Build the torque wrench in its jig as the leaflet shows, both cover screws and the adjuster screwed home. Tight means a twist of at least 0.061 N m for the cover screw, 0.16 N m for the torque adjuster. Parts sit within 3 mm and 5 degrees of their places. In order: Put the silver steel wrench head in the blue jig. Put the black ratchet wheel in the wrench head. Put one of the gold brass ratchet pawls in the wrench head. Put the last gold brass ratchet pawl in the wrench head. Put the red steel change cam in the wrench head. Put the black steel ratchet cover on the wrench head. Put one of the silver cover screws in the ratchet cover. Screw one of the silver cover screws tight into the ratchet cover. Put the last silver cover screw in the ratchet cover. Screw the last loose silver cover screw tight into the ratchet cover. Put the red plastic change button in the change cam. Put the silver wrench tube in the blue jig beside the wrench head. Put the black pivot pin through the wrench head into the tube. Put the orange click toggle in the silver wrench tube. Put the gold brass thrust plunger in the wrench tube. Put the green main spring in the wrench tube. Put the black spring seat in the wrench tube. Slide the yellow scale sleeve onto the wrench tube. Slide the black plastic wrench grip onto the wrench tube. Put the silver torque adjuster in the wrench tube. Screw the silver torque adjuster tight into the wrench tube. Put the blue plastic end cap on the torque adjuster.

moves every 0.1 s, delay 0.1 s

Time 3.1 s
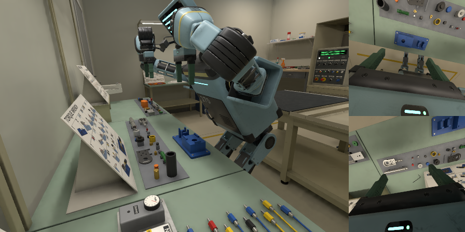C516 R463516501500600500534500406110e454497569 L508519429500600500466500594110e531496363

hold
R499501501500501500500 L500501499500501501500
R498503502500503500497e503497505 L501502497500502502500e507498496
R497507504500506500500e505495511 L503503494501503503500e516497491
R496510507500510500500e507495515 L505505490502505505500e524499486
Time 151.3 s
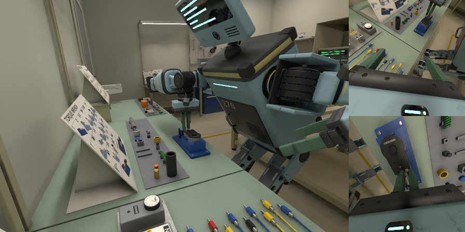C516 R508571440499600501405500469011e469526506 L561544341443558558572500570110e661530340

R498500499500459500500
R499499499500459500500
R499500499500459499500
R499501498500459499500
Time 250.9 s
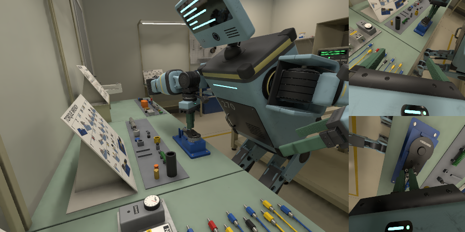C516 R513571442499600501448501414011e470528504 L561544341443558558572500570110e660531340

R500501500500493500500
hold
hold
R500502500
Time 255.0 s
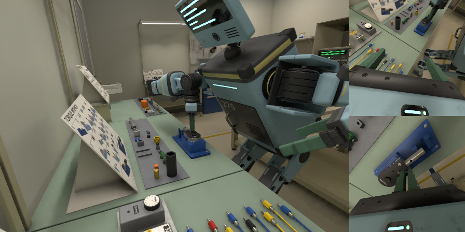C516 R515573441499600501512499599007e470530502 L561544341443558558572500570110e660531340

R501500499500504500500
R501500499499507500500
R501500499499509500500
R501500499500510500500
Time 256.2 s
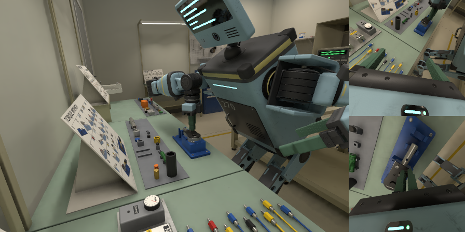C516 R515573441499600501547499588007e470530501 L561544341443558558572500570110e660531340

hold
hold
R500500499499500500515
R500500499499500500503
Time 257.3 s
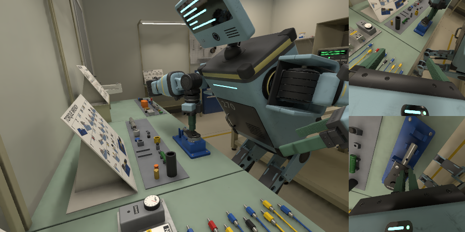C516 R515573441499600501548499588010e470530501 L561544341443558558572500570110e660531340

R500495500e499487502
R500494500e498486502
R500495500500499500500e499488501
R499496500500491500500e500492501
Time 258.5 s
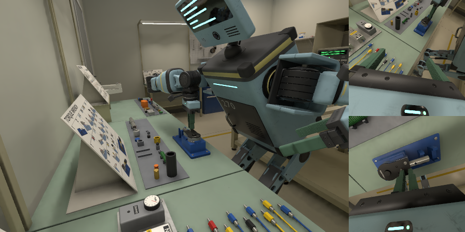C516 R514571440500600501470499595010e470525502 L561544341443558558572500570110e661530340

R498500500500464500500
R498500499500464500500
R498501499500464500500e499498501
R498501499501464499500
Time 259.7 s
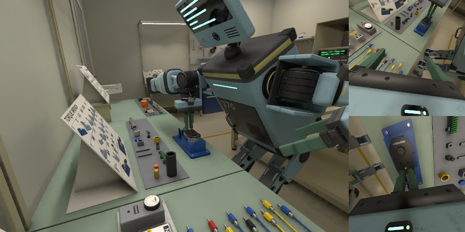C516 R511571440500600501407500463010e470527503 L561544341443558558572500570110e660531340

R497500499500464500500
R498501499500465500500
R498500499500465500500
R498500500500464499500
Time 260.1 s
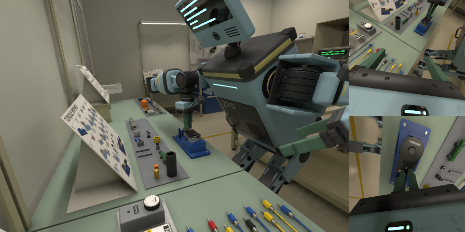C516 R510571439499600501440500420010e470527503 L561544341443558558572500570110e660531340

R498500500501464499500
R498500500501464500500
R498500499500464500500
R498500499500465499500
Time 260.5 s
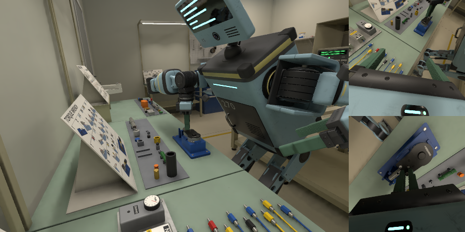C516 R509571439499600501491501400010e470527503 L561544341443558558572500570110e660531340

R498500499500465499500e500498501
R498500499500464500500
R498500500500464500500
R498501500500464500500
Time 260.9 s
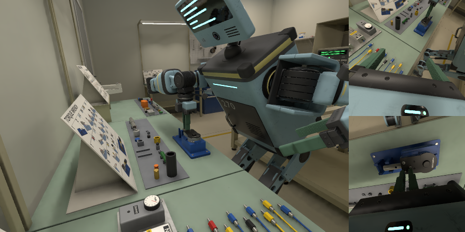C516 R508571438500600501544501410010e470527504 L561544341443558558572500570110e660530340

R498500500500466500500
R499500500500471500500
R499500500500477500500
R499500500500487500500
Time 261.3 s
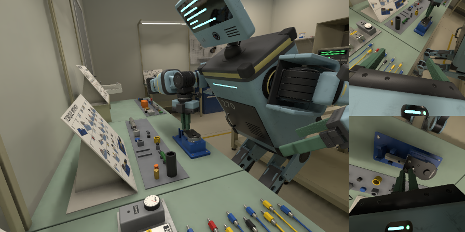C516 R508571438499600501582501443010e470528504 L561544341443558558572500570110e660530340

hold
hold
R501502500
R501504499
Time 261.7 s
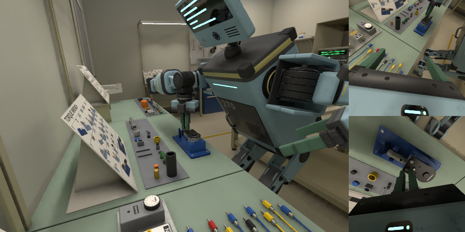C516 R507571438499600501588501453010e470528504 L561544341443558558572500570110e660530340

R500505499
R500505500
hold
R500504500
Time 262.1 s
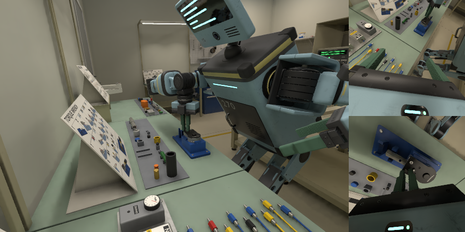C516 R508572438499600500588501453010e470529504 L561544341443558558572500570110e660530340

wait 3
R499504500500500499490
hold
R500504500500500500500
hold
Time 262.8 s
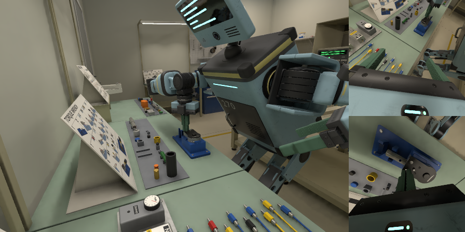C516 R508572438500600501588500453000e470529504 L561544341443558558572500570110e660530340

R500504501500502500500
R500504501500510500500
R500504501500520500500
R499504501500532500500e500500501
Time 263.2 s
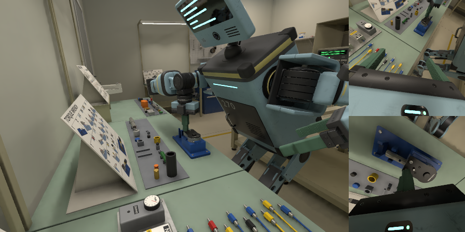C516 R507572438499600501585501447000e470529504 L561544341443558558572500570110e660530340

R499504502500541500500e500499502
R499504502500545500500
R499504502500546500500
R499504502500547501500
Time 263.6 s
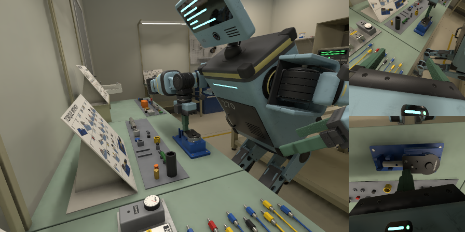C516 R507572439500600501544501410000e470528505 L561544341443558558572500570110e660531340

R499504502500547501500
R499504502500546501500
R499504502500546500500
R499504502500546500500e500501502
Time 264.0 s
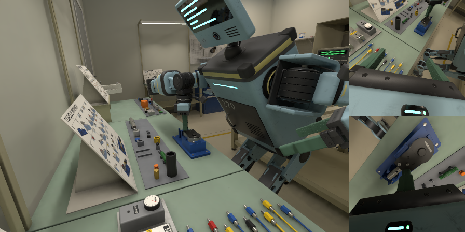C516 R507572440500600501475501403000e470529505 L561544341443558558572500570110e660531340

R500504502500546501500e500499501
R500504502500547501500
R501504502500547501500
R501504501501546501500
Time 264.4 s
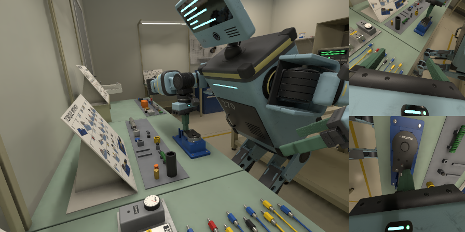C516 R508572440500600500419500442000e470529506 L561544341443558558572501570110e660531340

R502504500501544500500
R501504500500537500500
R501504500500526500500
R500504500500514500500
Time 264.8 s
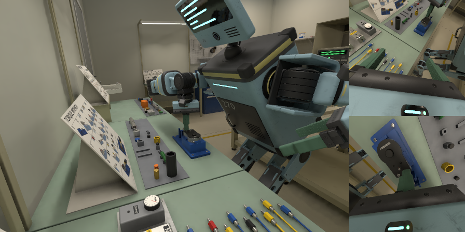C516 R508572440500600501400500501000e470530506 L561544341443558558572500570110e660531340

hold
hold
R499502500
R499499500e500495499
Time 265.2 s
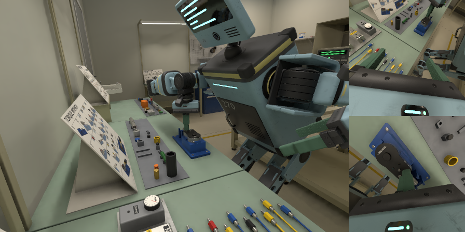C516 R509572440500600500401500514000e470530506 L561544341443558558572500570110e660531340

R499497500e500490499
R500496500500499500514e499489500
R500497500500492500513e499493500
R499499500500483500500
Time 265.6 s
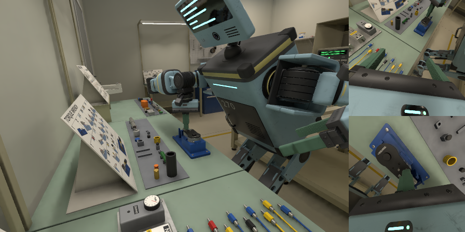C516 R508571440500600501401500513000e469527506 L561544341443558558572500570110e660531340

R498499499500472500500
R498500499500464500500
R499500499500461500500
R499500499500460500500
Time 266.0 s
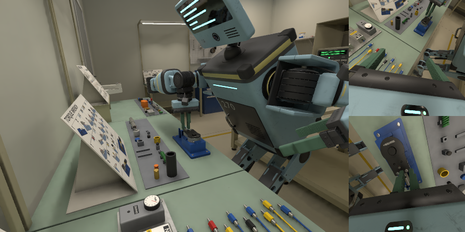C516 R508571440500600501404500473013e469527506 L561544341443558558572500570110e660531340

R498500499501460500500
R498500499501460500500e500498500
R499501499500460499500e500498501
R499501499500461499500e500500501
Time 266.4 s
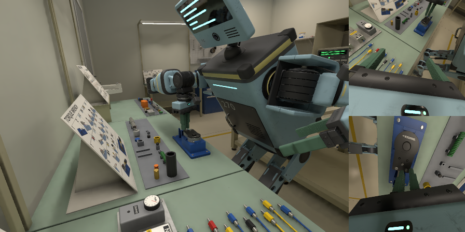C516 R507571440499600501437500423013e469527505 L561544341443558558572500570110e660531340

R499500499500461500500e500500499
R500499498500460500500
R501500499500460499500
R500500499500462500500
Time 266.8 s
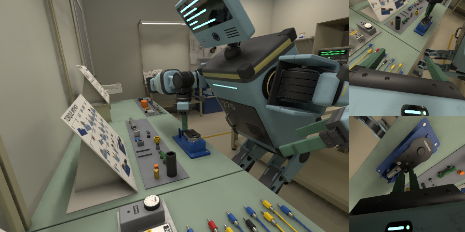C516 R507571439499600501492501400013e469527505 L561544341443558558572500570110e660531340

R500500499500469500500
R500500499501477500500
R500500500501488500500
hold
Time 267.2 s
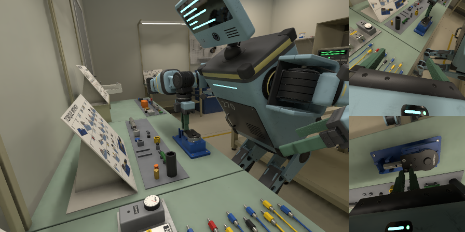C516 R507571439499600501539501408013e470527504 L561544341443558558572500570110e660531340

hold
R500502500
R500504500
R500504500
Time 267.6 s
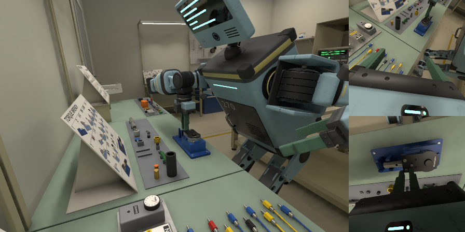C516 R507571439499600501542502409013e470527504 L561544341443558558572500570110e660531340

R500504500
R500503500
R500502501
hold
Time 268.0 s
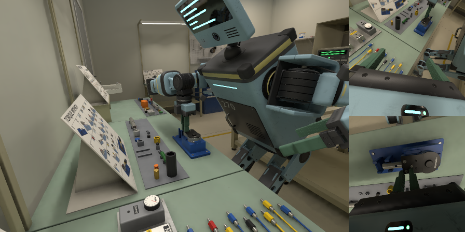C516 R507573439499600501542502409013e470529504 L561544341443558558572500570110e660531340

R500501500
hold
hold
R500499500499500500487
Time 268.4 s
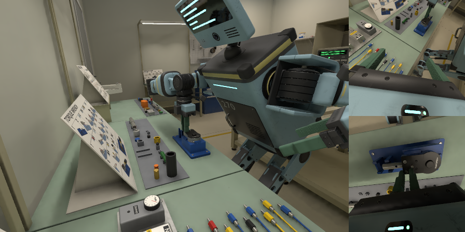C516 R507573439499600501542502409013e470529505 L561544341443558558572500570110e660531340

hold
R500500500
hold
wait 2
R500500500500509500500
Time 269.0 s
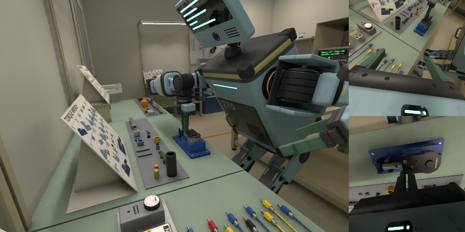C516 R507573439499600501542501409007e470529505 L561544341443558558572500570110e660531340

R500500500500521500500
R500500501500532500500
R501500502500541500500e500497501
R501500502500544500500
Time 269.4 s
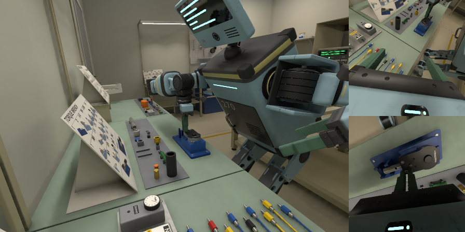C516 R507573439500600501514501401007e470529505 L561544341443558558572500570110e660531340

R501500502500545500500
R501500502500546501500
R501500502500546501500
R501500501500546500500
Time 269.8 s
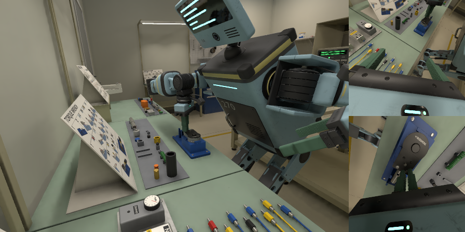C516 R507573440499600501448500415008e470529506 L561544341443558558572500570110e660531340

R501500501500545500500
R501500501500545501500
R502500501500544501500e500498500
R502500500500536500500e500498500
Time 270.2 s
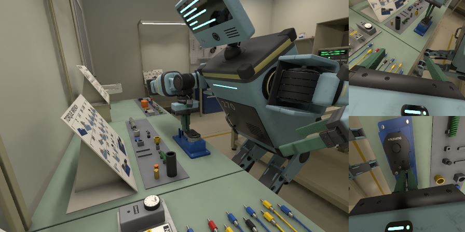C516 R508573441499600501405500468007e470530506 L561544341443558558572500570110e660531340

R501500500500526500500e500499500
R501500500500514500500
hold
hold
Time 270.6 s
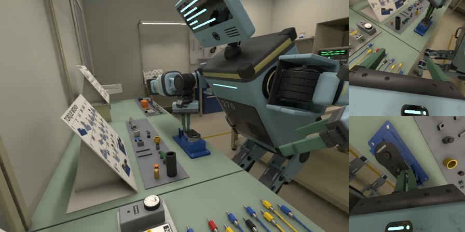C516 R508573441500600501400499508007e470529506 L561544341443558558572500570110e660531340

R500500500500502500500
R501500500500505500500
R501500500500507500500
R501500500500508500500
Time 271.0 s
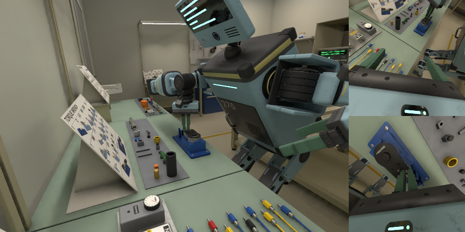C516 R508573441499600501401499513007e470529506 L561544341443558558572500570110e660531340

R501500500500510500500
R501500500500510500500
R501500500500510500500
R501500500500510500500
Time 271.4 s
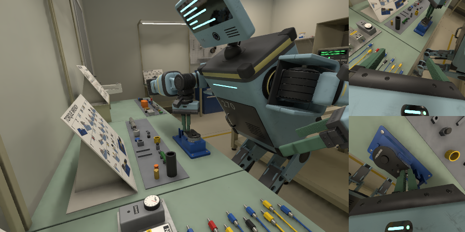C516 R508573441499600501404499526007e470529505 L561544341443558558572500570110e660531340

R501500500500510500500
R501501499499509500500
R500501499499507500500
R500501500500506500500
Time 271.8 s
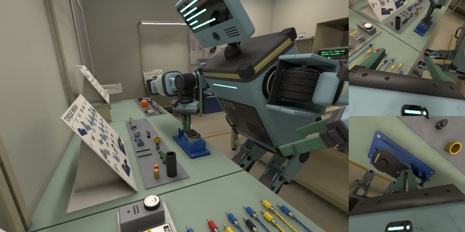C516 R509573441499600501409499541007e470529505 L561544341443558558572500570110e660531340

hold
hold
hold
R500500500500500499515
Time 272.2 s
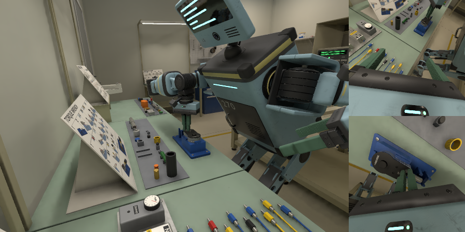C516 R509573441499600501411499545007e470529505 L561544341443558558572500570110e660531340

R500500500500500499503
R500499500500500500500
R501498499
R500495499
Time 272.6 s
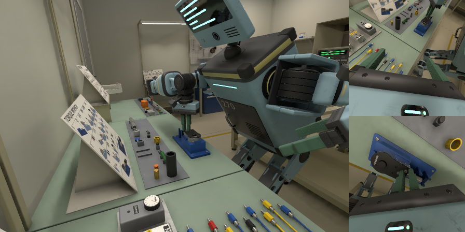C516 R509573441500600501411499546010e470530506 L561544341443558558572500570110e660531340

R500492500
R500492501
hold
R500499500
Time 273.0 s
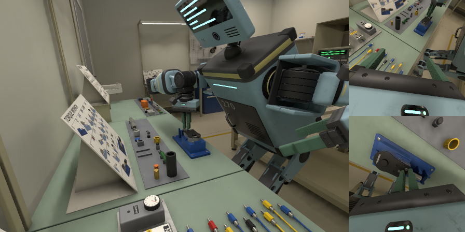C516 R509570441500600501411499545010e470528505 L561544341443558558572500570110e660531340

hold
hold
R497497501e499493503
R494494504500499500500e499485508
R487491508500497500500e500482516
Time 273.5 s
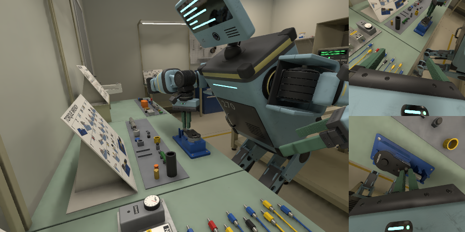C516 R508570441499600501411499546010e469526506 L561544341443558558572500570110e660531340

R479490513500494500504e501487524
R472492518500490500500
R468495520500487500504
R466498521500486500500
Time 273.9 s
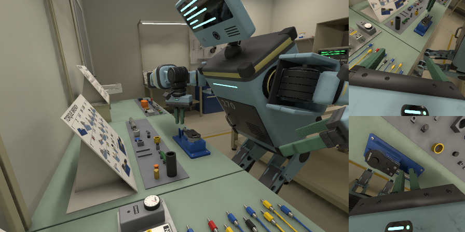C516 R499566446499600501407499537014e469521516 L561544341443558559572500570110e661530340

R465500522500486500504
R466502523500486500500
R468503524501486500504
R469505524501486500500
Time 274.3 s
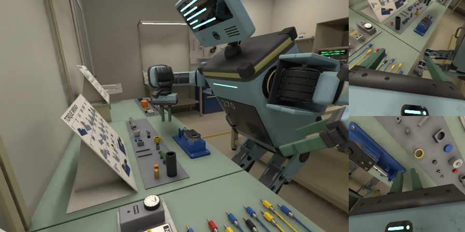C516 R484565455500600500401500516022e471523530 L561544341443558559572500570110e661530340

R469506524500486500500
R469506524500486500500
R469505525500486500500
R468505526500486500500
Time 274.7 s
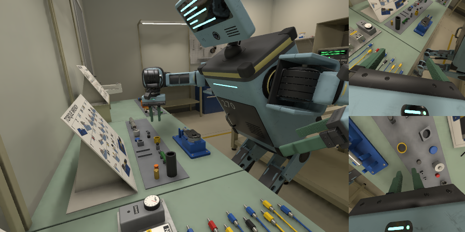C516 R470568465500600501400500495026e475524541 L561544341443558558572500570110e661530340

R468506525500486500500
R468507524500486501500e507498514
R469508524500487501500
R472512524500492500500
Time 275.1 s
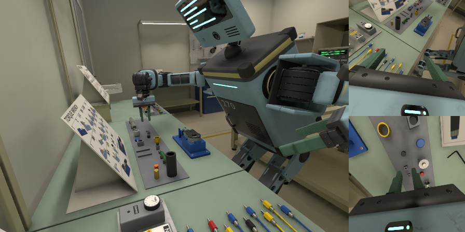C516 R455571476500600501404500473026e478525548 L561544341443558558572500570110e660531340

R475518522
R480523517
R485523511
R492519506
